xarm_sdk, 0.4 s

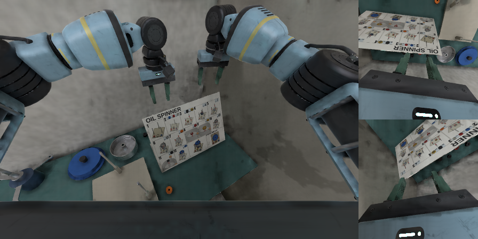R 621 -128 361, 0 0 -100, -12 99 0, 68. L 519 70 346, -6 -3 -100, -35 94 0, 43. Base. Camera 145 -1 634, 67 0 -74, 0 -100 0
right.set_servo_cartesian([621.1, -128.2, 361.3, 179.9, 0.0, -173.0])
right.set_gripper_position(523)
left.set_servo_cartesian([519.3, 70.3, 345.9, -179.8, -3.9, -159.6])
left.set_gripper_position(331)
base.move(0.0, 0.0, 0.0)

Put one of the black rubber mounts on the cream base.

right.set_servo_cartesian([621.3, -127.6, 361.1, 180.0, 0.0, -173.0])
left.set_servo_cartesian([602.4, 99.8, 310.4, -180.0, 10.0, -182.7])
base.move(-0.3, 0.1, 0.0)
